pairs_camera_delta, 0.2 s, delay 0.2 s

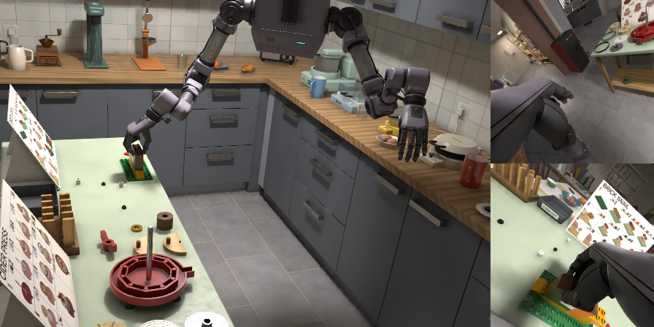R -407 -45 1974, -10 91 40, -92 6 -38, 25, tips 14 24 124, 22 64 124, 5 64 124, -12 43 56, -28 40 51. L 478 -42 1594, -10 91 40, 16 -38 91, 96, tips 15 12 123, 26 -105 124, 5 -106 125, -16 -106 122, -40 -102 103. Base. Camera 1730, 10 -91 -40

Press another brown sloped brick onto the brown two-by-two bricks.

R: position x=-1 y=+11 z=+5 rotation rx=+0.1 ry=+0.1 rz=-0.1 grip=-15 thumb thumb_x=+6 thumb_y=+42 thumb_z=-18 index index_x=-2 index_y=-18 index_z=-7 middle middle_x=+0 middle_y=-20 middle_z=-9 ring ring_x=+0 ring_y=+0 ring_z=+0 little little_x=+0 little_y=+0 little_z=+0 | L: position x=+0 y=+0 z=+0 | base forward=+0 left=+0 turn_left=+0.0
